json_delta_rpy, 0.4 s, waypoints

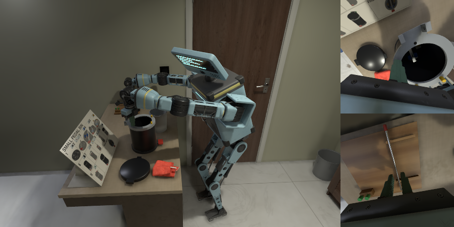R 582 -573 951, -1 0 -100, -97 26 1, 19. L 622 55 1113, 0 0 -100, -77 -64 1, 0. Base. Camera 655 1130 1773, -22 -84 -50, -96 27 -5

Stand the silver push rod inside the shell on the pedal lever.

{"right": {"position": {"x": 1.7, "y": 2.8, "z": -31.2}, "rotation": {"roll": -0.2, "pitch": -0.5, "yaw": -0.8}}, "left": {"position": {"x": -0.3, "y": 0.3, "z": 0.0}, "grip": 0.01}, "base": {"forward": -0.1, "left": 0.1, "turn_left": 0.0}}
